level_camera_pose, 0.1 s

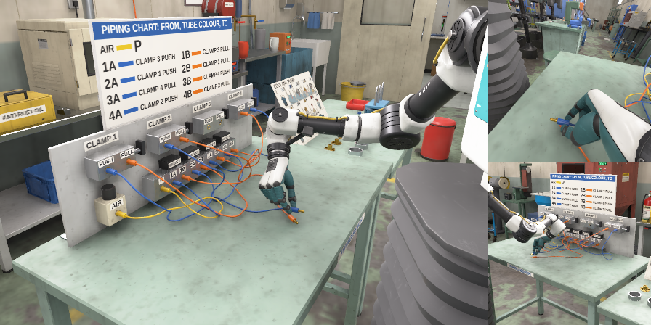R 124 492 876, 39 88 -29, -60 0 -80, 1, tips 16 34 124, 16 56 125, 6 45 63, -10 42 56, -22 42 51. Base. Camera 528, 0 38 92, 100 -1 0
R531623469539588471440500420001t500500500i500500500m500500500r500500500l500500500 B500500500

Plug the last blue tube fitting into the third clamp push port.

R529622467536588468433500425000t501515495i502486494r499500501l501499501
